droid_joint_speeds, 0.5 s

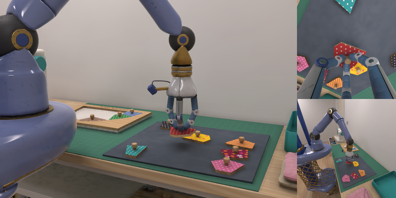R joints 19 41 -27 109 30 36 -77, 399 -285 70, 0 -1 -100, 97 22 0, 10, tips 0 -11 146, 13 7 146, -11 6 146. Torso joints 530. Base. Camera -479 -627 346, 87 45 -20, 46 -89 -1

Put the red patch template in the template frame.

[-0.16, -0.17, 0.16, 0.18, -0.20, -0.09, -0.28, 1.00, 0.000, 0.000, 0.000, 0.000, 0.000, 0.000, 0.000, 0.000, 0.000, 0.000, 0.000, 0.000, 0.000]
